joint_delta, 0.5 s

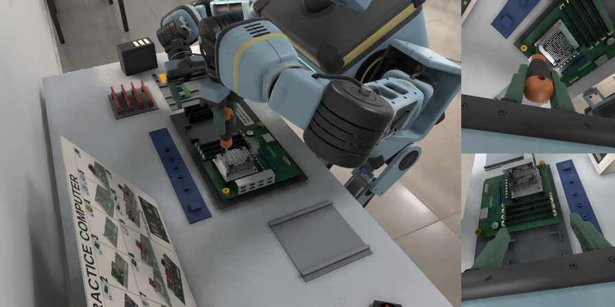R joints 79 65 -50 129 -69 56 -41, 397 -137 130, 0 82 -57, 100 1 0, 90. L joints 143 32 -91 116 113 -91 28, 406 101 213, -1 0 -100, -83 -56 1, 31. Torso joints 358. Base. Camera 659 735 732, -29 -69 -66, -92 40 -2

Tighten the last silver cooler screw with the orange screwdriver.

L499500501501499499501469 B500500500
